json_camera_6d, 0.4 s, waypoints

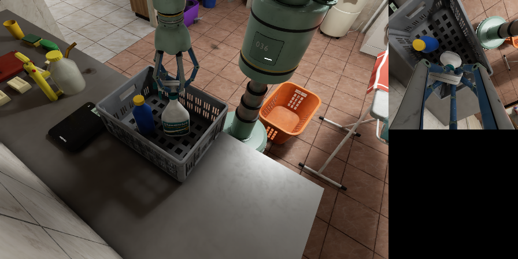R -56 -139 636, -1 58 81, 86 42 -29, 30, tips 0 -22 191, 13 -4 190, 14 19 190, -10 14 190, -27 -9 191. Camera 735, 3 -57 -82
{"arm": {"position": [-0.056, -0.139, 0.636], "rotation": [0.510, -0.697, 0.504, 0.860, 0.421, -0.288], "gripper": 0.030, "thumb": [0.000, -0.022, 0.191], "index": [0.013, -0.004, 0.190], "middle": [0.014, 0.019, 0.190], "ring": [-0.010, 0.014, 0.190], "little": [-0.027, -0.009, 0.191]}}

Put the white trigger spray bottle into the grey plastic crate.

{"arm": {"position": [-0.056, -0.124, 0.655], "rotation": [0.511, -0.692, 0.511, 0.859, 0.425, -0.285], "gripper": 0.018, "thumb": [0.000, -0.023, 0.191], "index": [0.014, -0.004, 0.190], "middle": [0.014, 0.020, 0.190], "ring": [-0.010, 0.015, 0.190], "little": [-0.028, -0.009, 0.191]}}
